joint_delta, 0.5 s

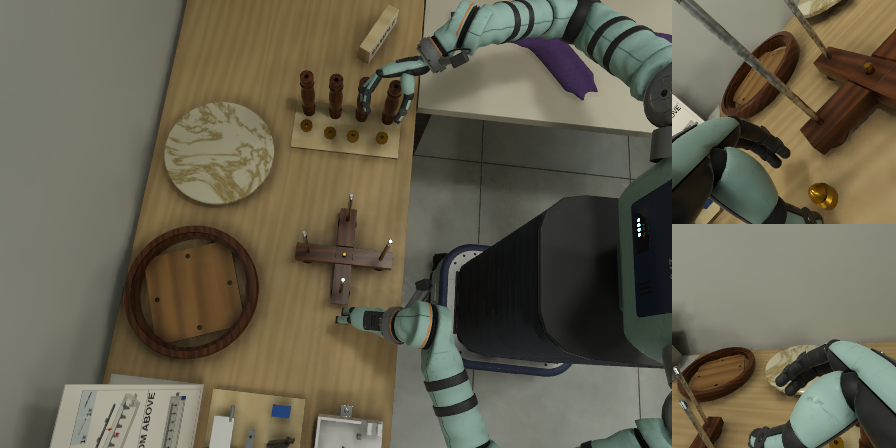R joints 22 58 -5 116 84 -59 80, 518 -236 1026, 17 80 -58, 98 -21 0, 44, tips 13 11 104, 18 67 106, 3 68 105. L joints 50 43 -56 107 53 -93 97, 509 125 841, 0 0 -100, -100 0 0, 55, tips 13 -5 105, 18 -73 106, 4 -73 105. Torso joints 254. Base. Camera 573 194 1841, 1 -25 -97, -99 -10 2

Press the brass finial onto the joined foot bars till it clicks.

R495502505500504502495501t500500500i501499500m500499500 L501497499502501494504501t500500500i500500500 B500500500
